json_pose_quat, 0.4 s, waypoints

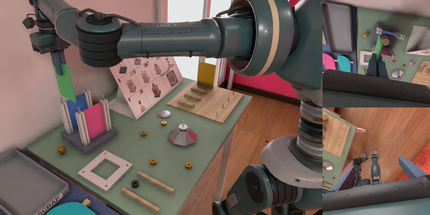R 357 -214 383, 0 0 -100, 0 -100 0, 110. L 274 693 289, 0 0 -100, 68 -74 0, 2. Base. Camera -458 493 614, 82 -12 -55, -15 -99 0
{"right": {"position": [0.357, -0.214, 0.383], "rotation": [0.000, -1.000, 0.000, 0.000], "gripper": 0.110}, "left": {"position": [0.274, 0.693, 0.289], "rotation": [0.000, -0.932, -0.363, -0.001], "gripper": 0.002}, "base": [0.000, 0.000, 0.000]}

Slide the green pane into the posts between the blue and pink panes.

{"right": {"position": [0.357, -0.215, 0.383]}, "left": {"position": [0.274, 0.693, 0.279], "rotation": [0.001, -0.932, -0.363, -0.002], "gripper": 0.000}}
